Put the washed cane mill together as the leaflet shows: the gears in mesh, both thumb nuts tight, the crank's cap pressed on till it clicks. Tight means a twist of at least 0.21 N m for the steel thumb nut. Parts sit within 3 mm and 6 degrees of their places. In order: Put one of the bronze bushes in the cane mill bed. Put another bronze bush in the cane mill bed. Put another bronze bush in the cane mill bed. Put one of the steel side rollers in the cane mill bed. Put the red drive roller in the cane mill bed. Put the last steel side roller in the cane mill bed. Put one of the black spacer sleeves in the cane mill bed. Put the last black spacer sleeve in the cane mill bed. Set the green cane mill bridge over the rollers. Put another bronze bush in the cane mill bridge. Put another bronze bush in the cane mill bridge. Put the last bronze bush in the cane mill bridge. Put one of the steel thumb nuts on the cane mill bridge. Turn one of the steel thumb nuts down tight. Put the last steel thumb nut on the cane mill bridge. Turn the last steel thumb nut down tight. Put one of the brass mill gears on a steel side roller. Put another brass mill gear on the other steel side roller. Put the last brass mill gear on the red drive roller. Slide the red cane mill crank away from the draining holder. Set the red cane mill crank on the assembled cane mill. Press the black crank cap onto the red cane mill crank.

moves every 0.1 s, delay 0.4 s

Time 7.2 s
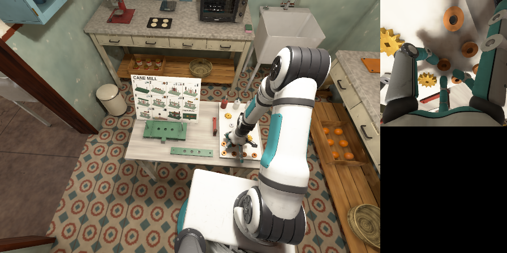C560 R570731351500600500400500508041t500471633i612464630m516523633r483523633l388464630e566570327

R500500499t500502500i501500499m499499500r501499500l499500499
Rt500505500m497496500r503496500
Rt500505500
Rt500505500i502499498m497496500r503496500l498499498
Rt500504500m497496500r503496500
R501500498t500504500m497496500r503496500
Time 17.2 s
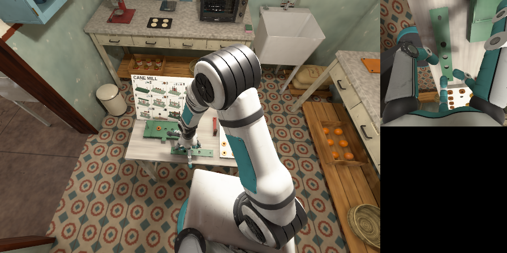C560 R505715338500600500591500541041t500471632i613463629m516523633r484523632l387463629e524555309

R550504487500498499500
R550504489500498500500
R548503491
R547503494500499500500
R547503498500498500500
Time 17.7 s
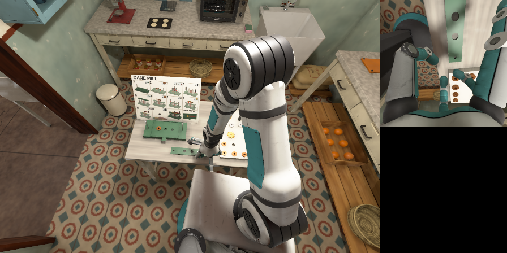C560 R532717328500600500590500544041t500471632i613463629m516523633r484523632l387463629e539554314

R547503501
R548504503500499499500
R550504506500498499500
R551504509500498499500
R551505511
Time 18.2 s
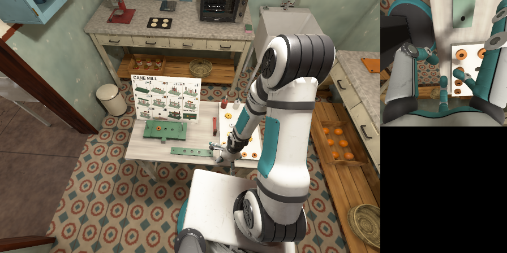C560 R559720324499600500588501547041t500471632i613463629m516523633r484523632l387463629e561556318

R548505514500499499500
R544505516500498500500
R534504514
R523504510
R512503505
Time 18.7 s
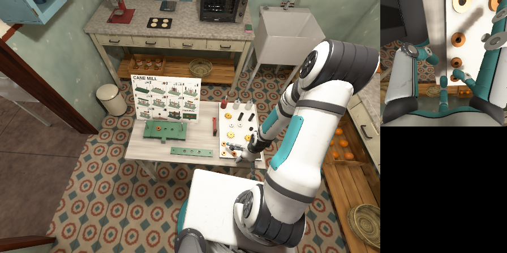C560 R588725328501600500587499549041t500471632i613463629m516523633r484523632l387463629e582561316

R504501501
hold
R500499499
hold
hold
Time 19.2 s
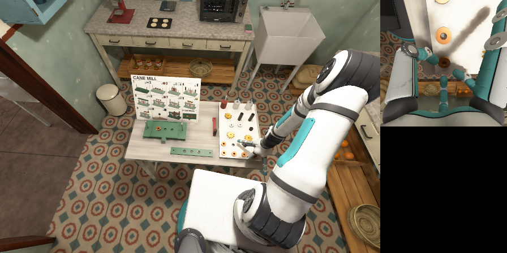C560 R599727333500600500586500550041t500471632i613463629m516523633r484523632l387463629e589564316

hold
hold
R499500499
hold
R500499499
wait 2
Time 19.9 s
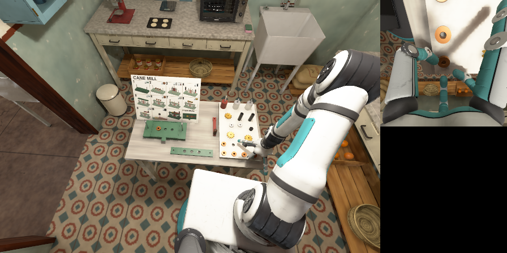C560 R599727333500600500586500550041t500471632i613463629m516523633r484523632l387463629e589564316

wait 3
R500508499
R500515499
R500515499
R500511499
R500505499
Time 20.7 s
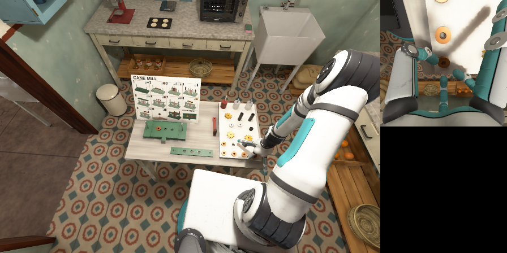C560 R598730333500600500586500550041t500471632i613463629m516523633r484523632l387463629e589566317

hold
hold
R500500499t500503500m498497500r502497500
Rt500505500m497496500r502496500
Rr503496500
Rt500504500m497496500r503496500
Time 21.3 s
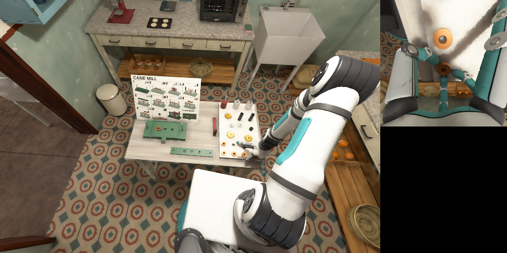C560 R598733333500600500586500550040t500472632i613463629m516523632r484523632l387463629e591570319

Rt500504500m497496500r503497500
Rr503496501
Rt500504501m497496501r501499501
Rt500501499i499500501m499499499r501499499l501500501
Rt500503497i495502504m498497497r502497497l505501504
Rt500505495i494502505m497496495r503495495l506502505
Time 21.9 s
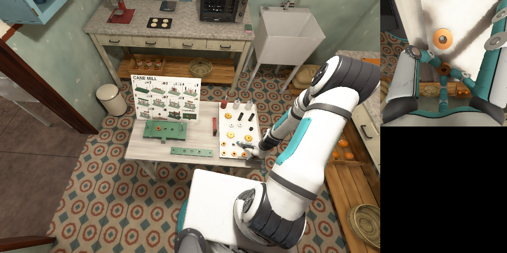C560 R598733333500600500586500550026t500478632i613463629m512517632r488517632l387463629e591570319

Ri494502505l506502505
Rt500506497i494502505m497496497r504495497l506502505
Rm497496498l506502505
R500497499i494502505r503496498l506502505
R500493499i494502505l506502504
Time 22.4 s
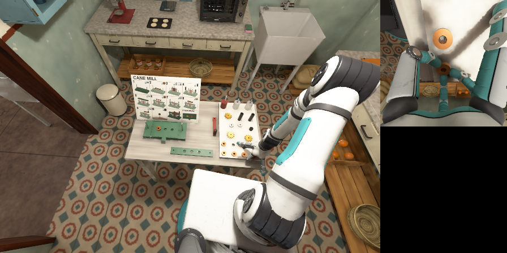C560 R598734333500600500586500550024t500479631i609465632m511516631r488516631l392465633e591570319

R500486499i494502505l506502504
R500480499i494502504r503495497l505502503
R497473499i494502504l505502503
R492466498
R481463497i496501502l504501502
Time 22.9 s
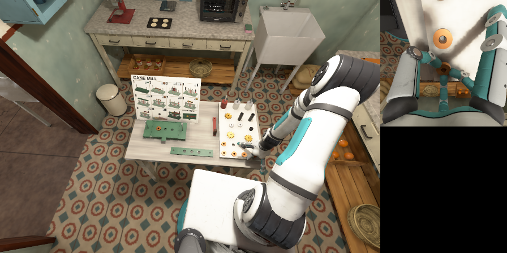C560 R598731333500600500586500550024t500480632i603466637m512516632r488516632l400468640e590567317

R467465498500501500500
R457470499500502500500i497501502m496496497l503501501
R453476500i496501502l503501501
R451480502500502501500
R450482504500502501500i498501501l502501501
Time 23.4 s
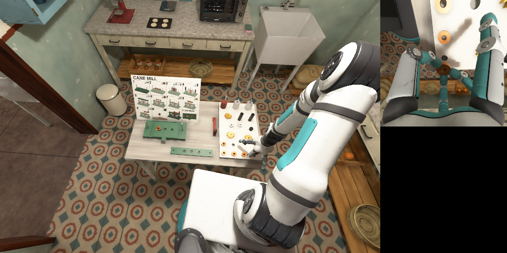C560 R592715333500600500587499550024t500480632i596469642m512516632r488516632l406470643e578552308

R449485506500502501500i498501501
R449487508500502501500
R449488509500502501500
R449490511500502501500
R449492513500502501500
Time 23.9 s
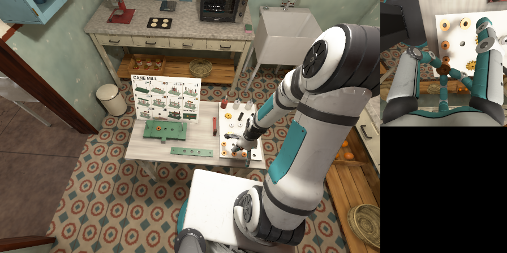C560 R565702334501600501588499547024t500480632i592470644m511516632r488516632l410471645e559543302

R449494514500502501500
R449495515500502501500
R449496517500502501500
R450499518500502501500
R451501519500502501500
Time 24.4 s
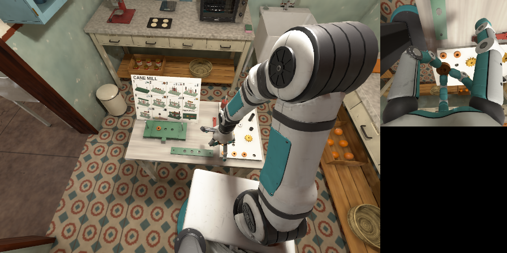C560 R537697341501600500590499544024t500480632i590471645m511516632r488516632l411471645e544542299

R451502521500502501500
R452504522
R454507522500501501500
R455509523500502501500
R456513524501502501500
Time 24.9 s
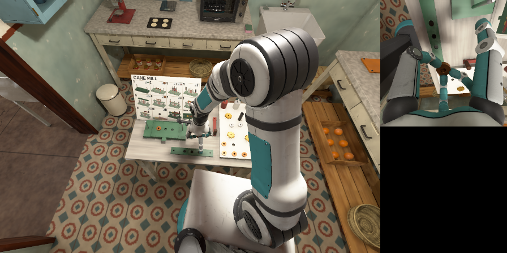C560 R506697352501600500592499540024t500480632i590471645m511516632r488516632l411471645e530548303

R457517524501502501500
R461522524
R465527523501501501500
R471533520
R480537515501501501500
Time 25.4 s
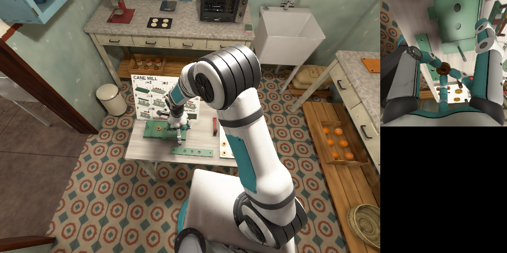C560 R483703364501600500593499537024t500480632i590471645m511516632r488516632l411471645e516562312

R489533509
R496524503
R500513500
R501504499
hold
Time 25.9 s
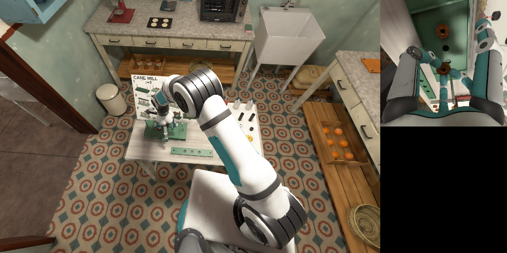C560 R467720375501600500594499535024t500480632i590471645m511516632r488516632l411471645e507584320

R501499499
hold
hold
hold
hold
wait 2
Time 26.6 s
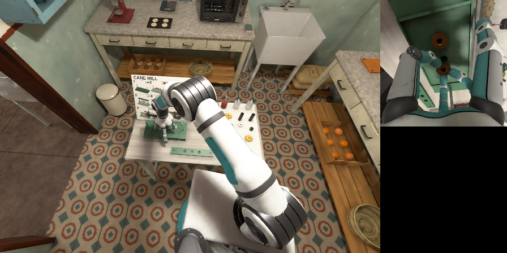C560 R466726376500600500594500535024t500480632i590471645m511516632r488516632l411471645e506587321

hold
R502498499
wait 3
R497501500
R494503501
R495504500
R498502499
R500502499
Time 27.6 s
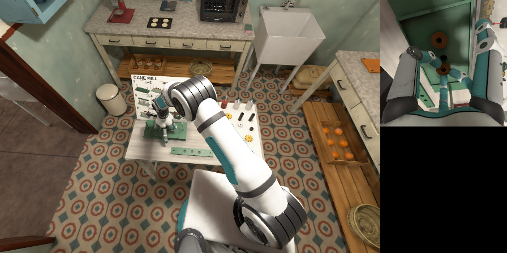C560 R465726377500600500594500535024t500480632i590471645m511516632r488516632l411471645e506587321

R501502499
R501503499
R501503499
R501504499
R501504498
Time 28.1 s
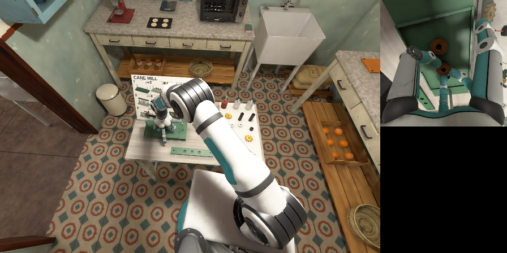C560 R464729377500600500594500535024t500480632i590471645m511516632r488516632l411471645e505590321

R501502499
hold
hold
Rt500504497i499500500m498497498r503497498
R501498499t500502499m499499499r501499499
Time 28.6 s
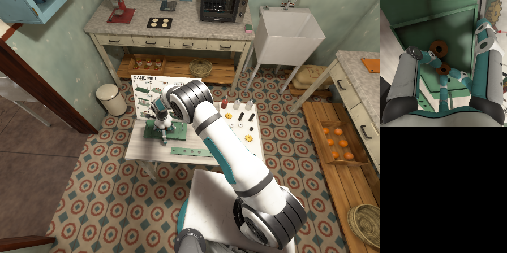C560 R464731377500600500594500535024t500480632i590471645m511516632r488516632l411471645e505592322

Rt500499500i501500500m500501500r499500500
Ri501500500r499500500
Rt500499500m500501500r499501500
Rt500499500m501501500
Rt500497499m502503499r498503499
R500497498t500493500i507498496m504506500r497505500l492497496
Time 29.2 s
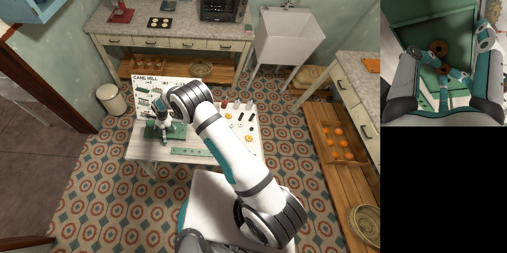C560 R464731377500600500594500535027t500478632i591471645m512517632r487517632l411471645e505592322

R500491499i512496492m504505500r497505500l485495491
R501482499t500497501i516494489l484495490
R503470498i512496491l486495490
R507461497i510496492l490497492
R515456495i507498494l493497494
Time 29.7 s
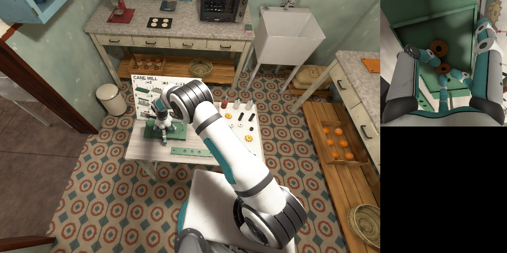C560 R464730377500600500594500535036t500473632i594470643m514521632r485520632l407470643e505591321

R525456492
R536463489
R544472487l499500499
R548482486
R550490486
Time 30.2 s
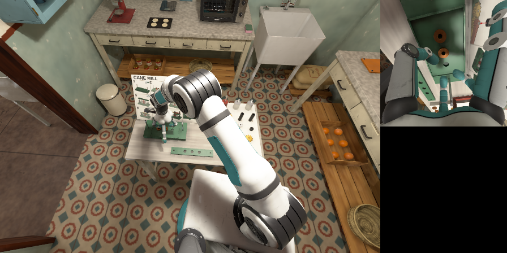C560 R469711375500600501594500535041t500472633i611464631m516523632r484523632l389464631e511572316

R552496485499499499500
R552501484499497499500
R552505485500495500500
R551508485500494500500
R551511485500493499500
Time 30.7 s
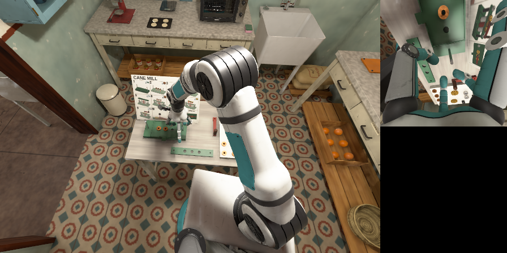C560 R493700369500600501594500535041t500472633i612464629m516523632r483523632l387464629e525557312

R550514485500493499500
R549516486500492499500
R548518486500491500500
R547522486500491500500
R545525486500491499500
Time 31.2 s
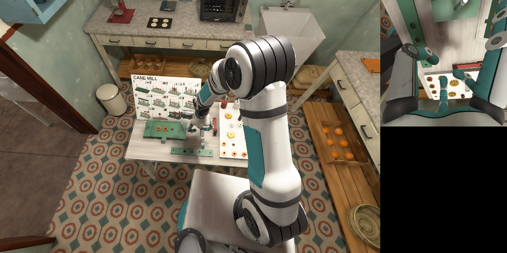C560 R522705361500600500589500545041t500472633i612464629m516523632r483523632l387464629e538554313

R540526488500491499500
R532526490500492499500
R521523493501495500500
R511517496501498500500
R504508498
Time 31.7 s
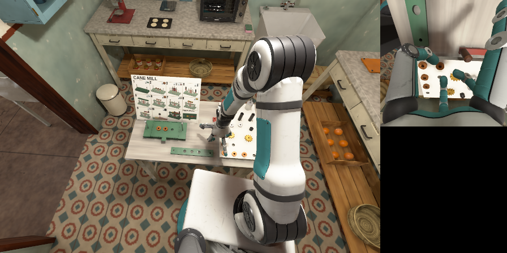C560 R549719353500600500579500561041t500472633i612464629m516523632r484523632l387464629e551560321

hold
hold
R501499499
hold
hold
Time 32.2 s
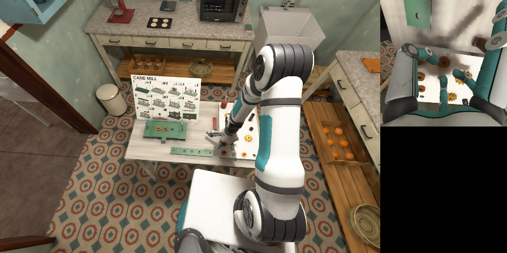C560 R555727351500600500576500565041t500472633i612464629m516523632r483523632l387464629e555566325

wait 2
R501507499
R501515499
R501515499
R501510499
R501505499
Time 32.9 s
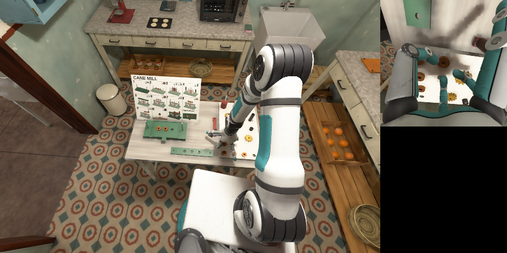C560 R555728352500600500576500565041t500472633i612464629m516523632r483523632l387464629e555567327

hold
R500500499
hold
Rt500501500m499499500r501499500
Rt500504501m498497501r503496501
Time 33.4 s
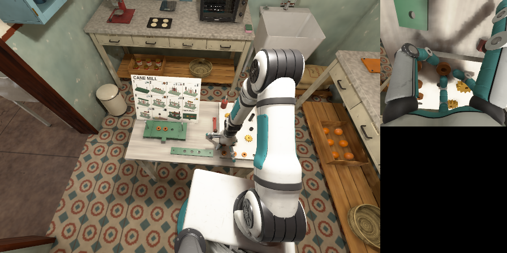C560 R555733352500600500576500565040t500472632i612464629m516523632r484523632l387464629e555571329

hold
Rt500504500m497496500r503496500
Rt500504500m497496500r503496500
Rt500504500m497496500r503496500
Rt500504500m497496500r503496500
Rt500499500m500499500r500499500
Rt500502498i499500501m499498498r501498498l502500502
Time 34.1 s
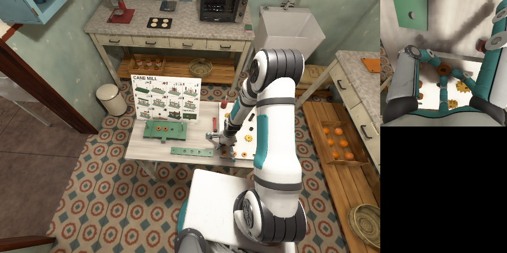C560 R555733352500600500576500565031t500477632i612464629m514519632r487519632l387464629e555571329

Rt500504496i495502505m498497496r503496496l505502505
Rt500507496i494502505m497496496r503495496l506502505
Ri494502505m497496497l506502505
Ri494502505m497496498l506502505
R501498499t500505497i494502505l506502505
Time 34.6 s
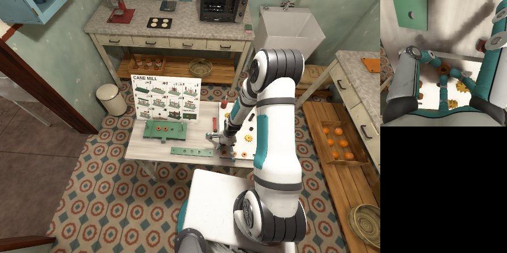C560 R555733352500600500576500565026t500479632i611464630m512517632r488517632l389464631e555571329

R501494499i494502504l506502505
R501489499i494502504l506502504
R501483499i496501503l503501502
R500477499500499500500i494502503
R495470501500496500500i496501502l503501501
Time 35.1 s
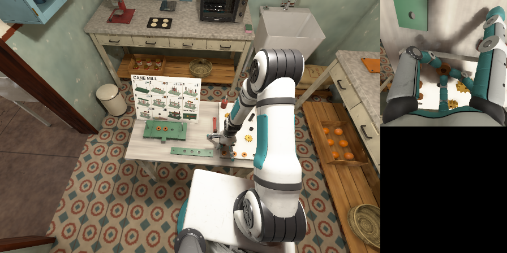C560 R555733352500600500576500565025t500479632i602467639m512516632r488516632l398467638e555570329

R489466502500493500500i499500501
R479467505500486500500i497501502l503501502
R470471508499479500500i497501501l505502503
R466475510499477500500i503499498
R465479510500477500500l502501501
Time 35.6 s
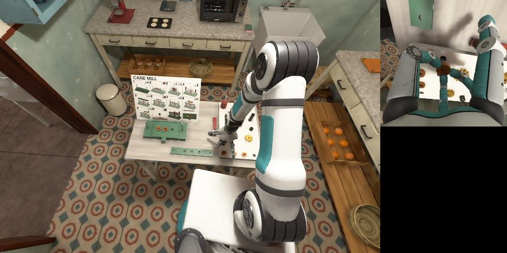C560 R551717353500600501570499571025t500479632i597469642m512516632r488516632l404469642e553559321

R466482509500477500500l501500500
R466484510500477501500
R466486509500477501500l502500501
R466488510500477501500l503501501
R466490510500477500500
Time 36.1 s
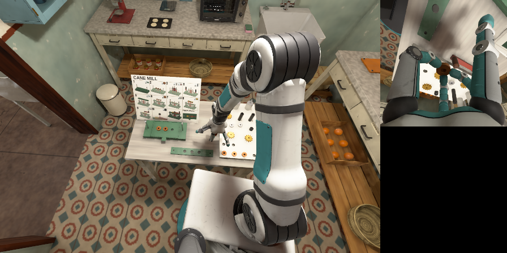C560 R532705358501600500533499595025t500479632i599468641m512516632r488516632l408470644e543552313

R466491509500477500500
R466492509500477501500
R466494509500477501500
R466497509500477500500
R466499509500477500500
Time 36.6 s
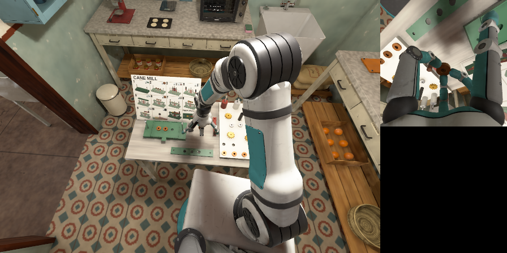C560 R514700364501600500493500600025t500479632i600468640m512516632r488516632l411471645e534552310

R466502509500477500500
R466504509500477501500
R466509509500477501500
R466515510500477500500
R467524509500478500500
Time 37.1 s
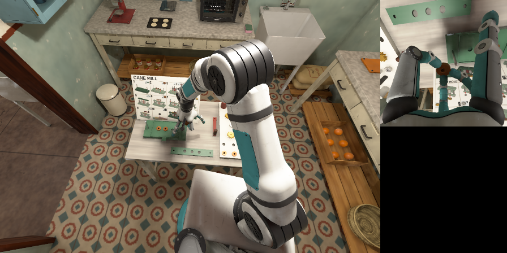C560 R495699370501600500450500586025t500479632i600468640m512516632r488516632l411471645e525558312

R470532508500480501500
R478538506501485501500
R487539503501490501500
R495530500
R499519499501499501500
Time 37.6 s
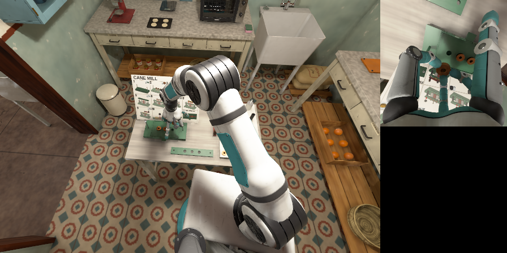C560 R476711375501600499418501557025t500479632i600468640m512516632r488516632l411471645e513573318

R501509499
hold
R501499499500500500500
hold
hold
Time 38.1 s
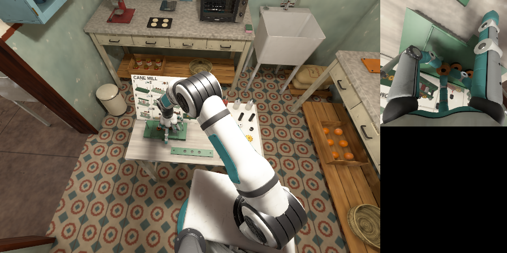C560 R472726376500600500413500549025t500479632i600468640m512516632r488516632l411471645e509584322

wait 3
R505501498
R508504497
R506504498
R503502499
R501502499
R501502498
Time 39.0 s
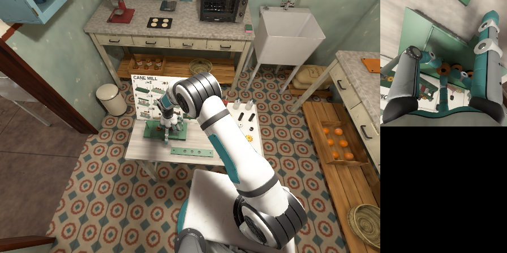C560 R474726376500600500413500549025t500479632i600468640m512516632r488516632l411471645e510585322

R501502498
R501502499
R500504499
R500504499
R501502499
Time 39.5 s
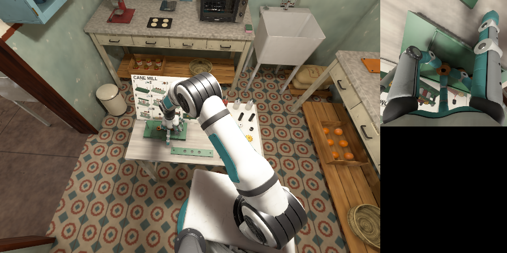C560 R475729376500600500413500549025t500479632i600468640m512516632r488516632l411471645e510586323

hold
hold
Rt500503498m499498499r501498499
Rt500501500m499500500r500499500
Rt500499500m500501500r500501500
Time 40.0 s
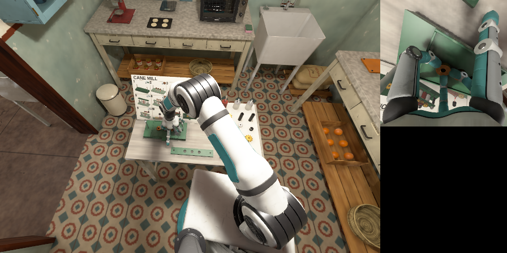C560 R474730376500600500413500549025t500479632i600468640m512516631r488516632l411471645e509587323

Rr499501500
Rt500499499m501502500
Rt500499499m501502501r499501500
R501500498t500495500i501500499m504506502r497504500l498499499
R501498498i506498495m505508502r497505500l488496494
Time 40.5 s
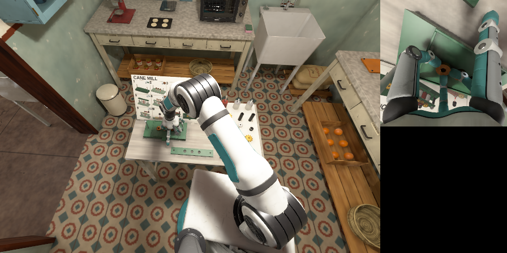C560 R474730376500600500413500549027t500477633i600468640m512516631r488517632l411471645e509587323

R501492498i505498496m506509503r497505500l484495491
R501483499t500498500i512496490m505508503l485495490
R501471500m502502502l489496491
R503460500500501500500i508497493m499499500l491497492
R507452502500503500500t500500501i504499497r500500501l493498494
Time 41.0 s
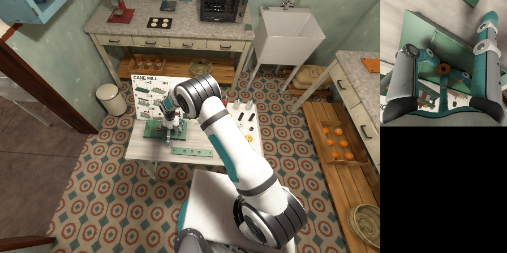C560 R475730376500600500413500549037t500473632i600468640m515521631r485521632l405469642e509586323

R511449505500505500500i504499497l496499497
R515449509500507500500l498499498
R519450511499508500500i504499496
R523453513499510499500
R527456515500512499500
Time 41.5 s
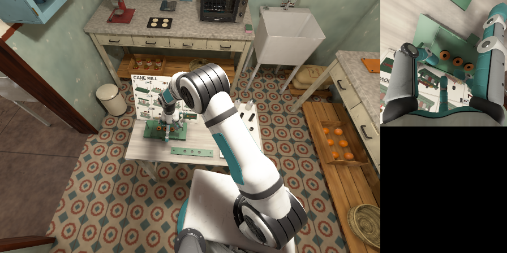C560 R477710377500600501415500552042t500471632i608465634m517524633r483523632l389464630e515570317

R531460517500513500500i502499498
R535463518500514500500
R539467519500515500500
R541470520500516500500i504499496
R543474520500516499500
